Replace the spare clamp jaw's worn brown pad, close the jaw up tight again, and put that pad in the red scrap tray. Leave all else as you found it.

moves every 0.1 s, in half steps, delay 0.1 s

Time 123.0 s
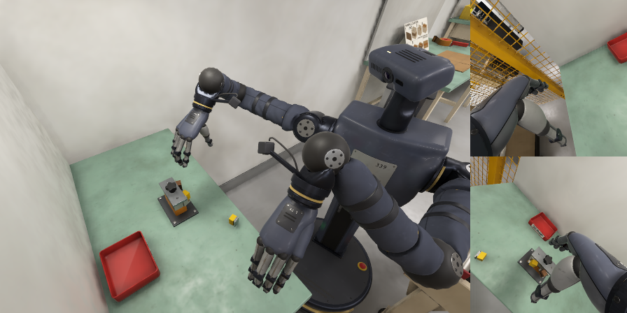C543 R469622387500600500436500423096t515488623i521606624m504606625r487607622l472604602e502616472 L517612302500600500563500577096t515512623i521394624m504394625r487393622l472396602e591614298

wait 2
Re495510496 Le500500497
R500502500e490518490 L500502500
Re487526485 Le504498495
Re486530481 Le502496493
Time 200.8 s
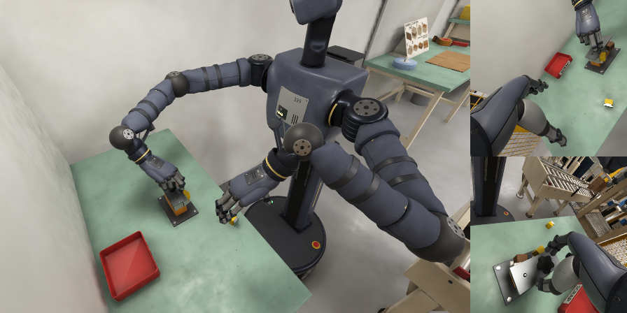C543 R444653381500600500595500469055t515511624i524582625m507582625r490540566l479539560e445598458 L505618334499600500598501519096t515512623i521394624m504394625r487393622l472396602e594606306

R498502501500580500500e484492583
R498500504500598500500
R500498503498600501500e490468584
R503498500497590500500e497456567
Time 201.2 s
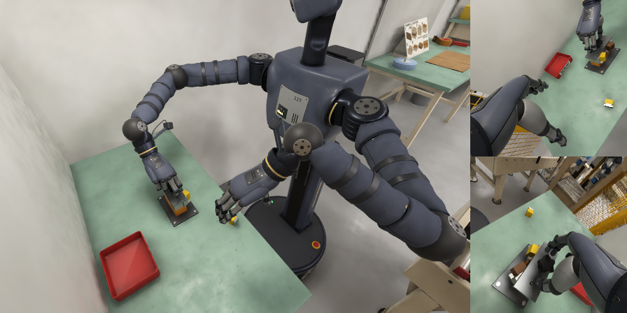C543 R444655381499600501563501422055t515511624i524582625m507582625r490540566l479539560e443597471 L504618334499600500598501519096t515512623i521394624m504394625r487393622l472396602e594605306

R503496498497580500500e502442543
R502498499497572500500
R500498500499566498500
R500498500499560498500
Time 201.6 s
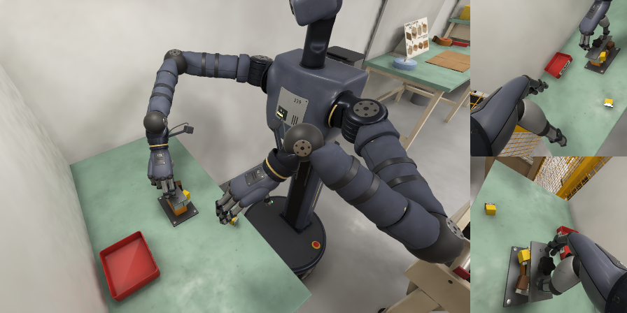C543 R444654381499600500510500400055t515511624i524582625m507582625r490540566l479539560e443586481 L505618334499600500598501519096t515512623i521394624m504394625r487393622l472396602e593607306

R503500500500558500500e511440482
R503502500500560500500
R502500499500562500500
R497500500500566500500
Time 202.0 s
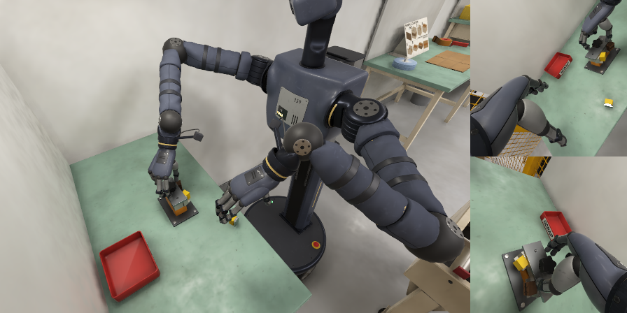C543 R444655381500600500467500406055t515511624i524582625m507582625r490540566l479539560e445575479 L505618334499600500598501519096t515512623i521394624m504394625r487393622l472396602e593607306

R497500500500574500500e502498462
R500500500500588500500
R503498498500600500500e509498424
R503498498500604500500
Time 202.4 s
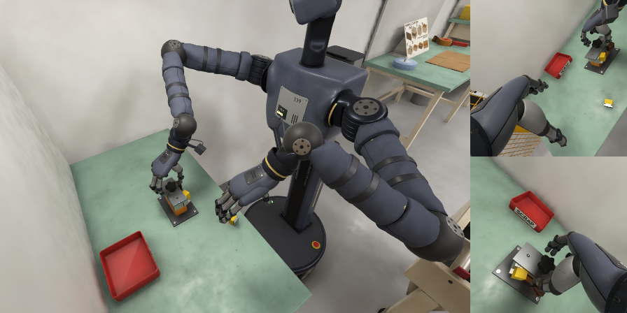C543 R443654381500600500420500440055t515511624i524582625m507582625r490540566l479539560e445575471 L504618334500600500598500519096t515512623i521394624m504394625r487393622l472396602e593606306

R502498499500604500500e521502410
R500502500502602499500
R500502500502602499500
R500500500502604499500e528522420
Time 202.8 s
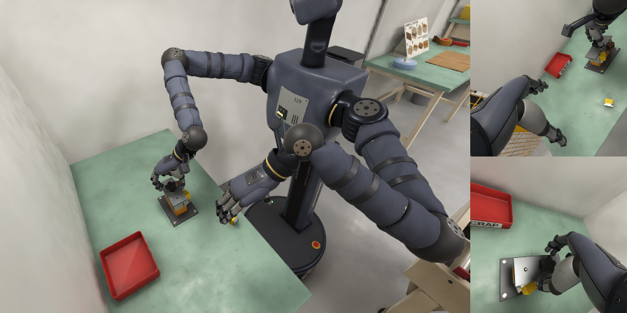C543 R443654381500600499401500511055t515511624i524582625m507582625r490540566l479539560e449576454 L505618334499600500598500519096t515512623i521394624m504394625r487393622l472396602e594606306

R503500500502604499500
R504500499502602499500
R504502502502578499500
R501500502502538499500
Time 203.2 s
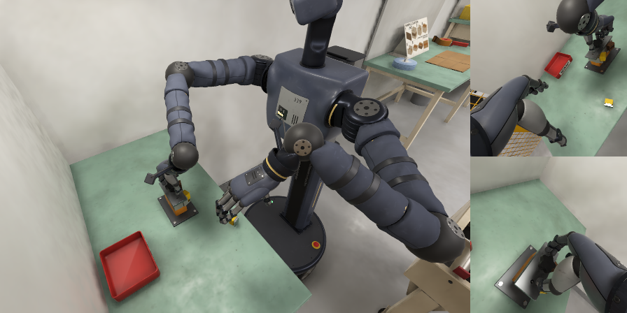C543 R444654381499600500434500575055t515511624i524582625m507582625r490540566l479539560e454582439 L505618334499600500598501519096t515512623i521394624m504394625r487393622l472396602e593606306

hold
hold
R500500500500500500500
hold
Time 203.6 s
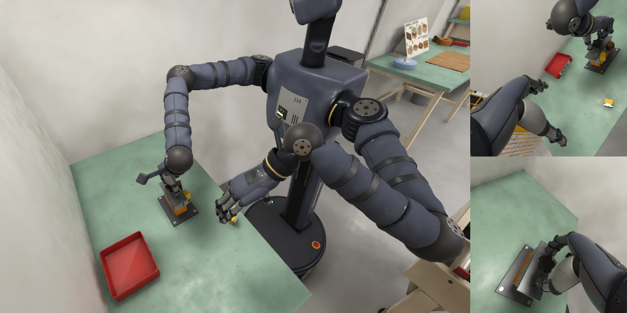C543 R444654381500600500442500581055t515511624i524582625m507582625r490540566l479539560e455584437 L505618334499600500598501519096t515512623i521394624m504394625r487393622l472396602e593606306

L500500500
Rt500505500i500495500m500495500
hold
Rt500505500i500495500m500495500
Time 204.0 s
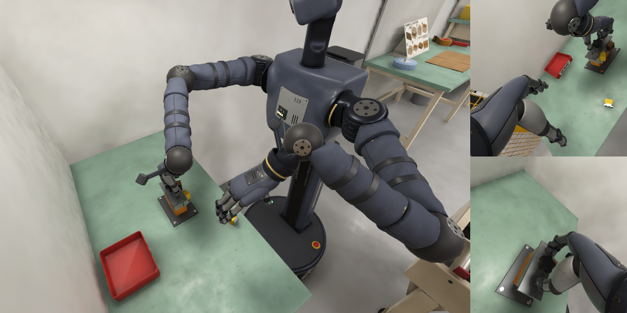C543 R444654381500600500442500581051t515514624i524579625m507580625r490540566l479539560e455584437 L505618334499600500598500519096t515512623i521394624m504394625r487393622l472396602e593606306

Rt500504500i500495500m500495500
Rt500504500i500495500m500495500
Ri500495500m500495500
Rt500503500i500496500m500495500
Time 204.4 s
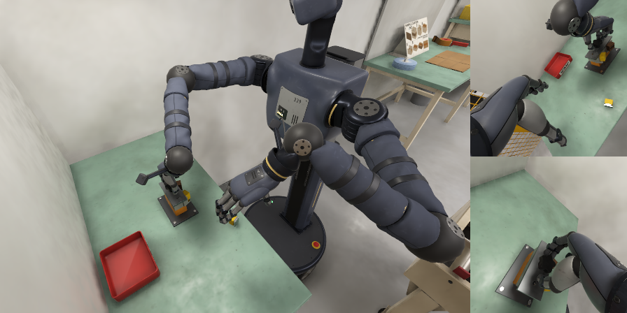C543 R444654381500600500442500581040t515519624i524573625m507573625r490540566l479539560e455584437 L505618334499600500598501519096t515512623i521394624m504394625r487393622l472396602e593606306

Rt500503500i500496500m500495500
Rt500504500i500496500m500501500
Rt500504500i500501500
Rt500504500m500502500
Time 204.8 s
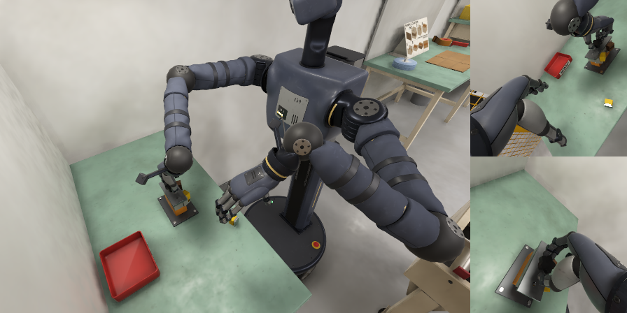C543 R443654381500600500442500581033t515522624i524570625m507571625r490540566l479539560e455584437 L505618334499600500598501519096t515512623i521394624m504394625r487393622l472396602e593606306

Rt500504500
R502500499
R501500502t500503500
Rt500503500
Rt500503500
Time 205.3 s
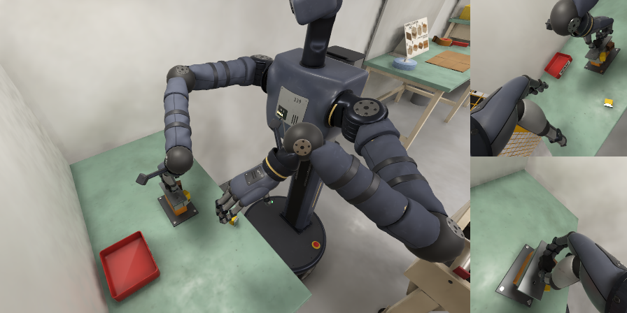C543 R444654381500600500442500581031t515527624i524572625m507573625r490540566l479539560e455584437 L505618334499600500598501519096t515512623i521394624m504394625r487393622l472396602e593606306

Rt500504499i499497500m500497499
Rt501513497i499492499m500492498r500500497l501501498
Rt501515495i499491498m499492497
Rt501518494i499490497m499492497r500500497l501500497
Rt502521493i498489497m500491497r500500497l500500498
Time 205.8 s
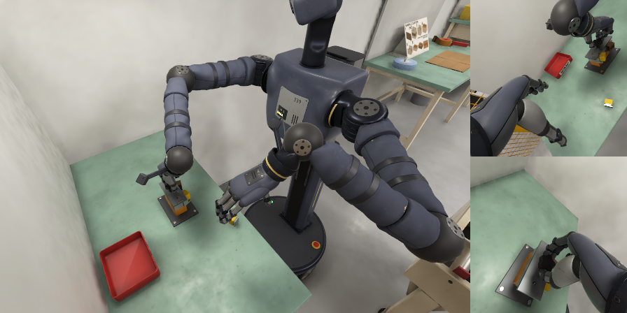C543 R444654381500600500442500581025t516529624i524570625m506569624r490540564l479540558e455584437 L505618334499600500598501519096t515512623i521394624m504394625r487393622l472396602e593606306

Rt502522492i498488497r500500497l500500498
Rt502523492i498487497m500491498r500500497l500500498
Rr500500497l500501498
Rl500501498
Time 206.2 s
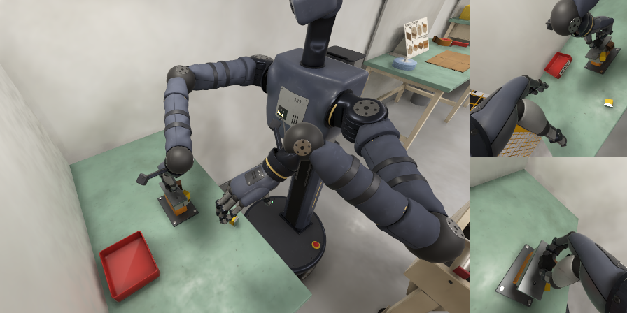C543 R444654381500600500442500581024t516530624i524570625m506568624r490540561l479540555e455584437 L505618334499600500598501519096t515512623i521394624m504394625r487393622l472396602e593606306

R500498500500486500500r500501497l500501498e499486506
R500498500500458500500
R498498501500438500500l500501498
R498498501500432500500
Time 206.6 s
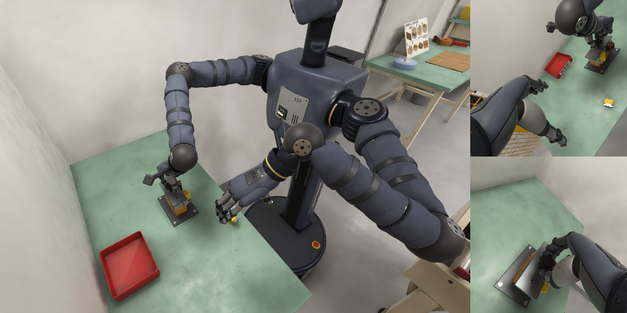C543 R444654381500600500427499568023t515531624i524570625m505568625r490541557l479541553e454582438 L505618334499600500598501519096t515512623i521394624m504394625r487393622l472396602e594606306

R498498501500432500500t502523492r500501499e483476542
R497498500500432500500t502524491i498486497m501491497
R497498500500434500500t503528489i498485496m501489496r500501499l500500499
R497496500497434500500t504531486i497483495m501488495r499501499e483482552
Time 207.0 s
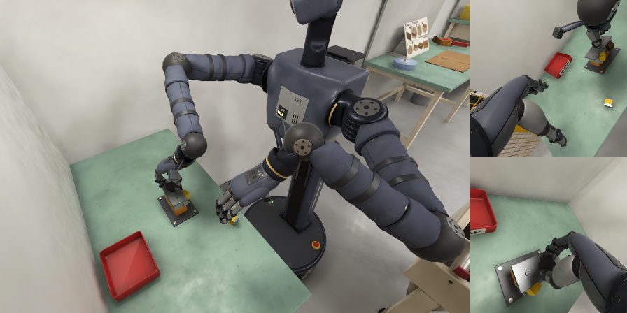C543 R444654381500600501405499530023t515530624i524569625m505568624r490542557l478542551e451578447 L505618334499600500598501519096t515512623i521394624m504394625r487393622l472396602e594606306

R497498500497432500500t505533485m500487495r499502499
R498496497500432500500
R498496497500432500500i497483494r500501500
R498496497500432500500e488494558
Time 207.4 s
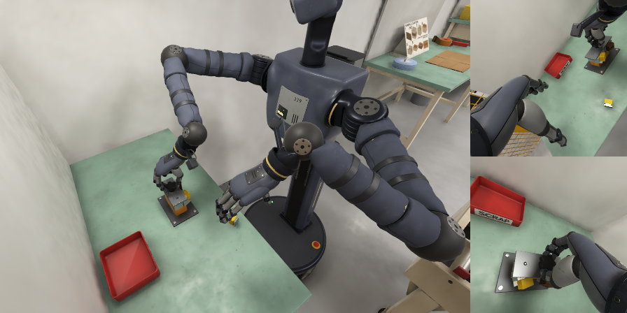C543 R444654381500600501403500475022t514531624i524569625m505567624r490543556l478542551e447575458 L505618334499600500598501519096t515512623i521394624m504394625r487393622l472396602e594606306

R496496495497432500500
R496496495497432500500
R496496495497432500500e495498551 L500500497
R498496494500432500500
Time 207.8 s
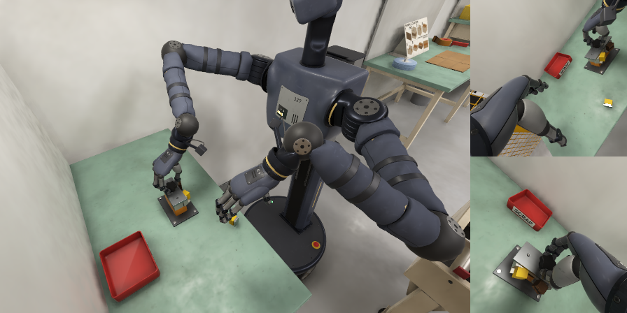C543 R444654382500600500423500436020t514531623i524566624m505567624r490543556l478542551e445576471 L505618335499600500598501519096t515512623i521394624m504394625r487393622l472396602e594606306

R498496494500432500500
R500496493499432498500
R500496493499434498500
R500496493497438500500
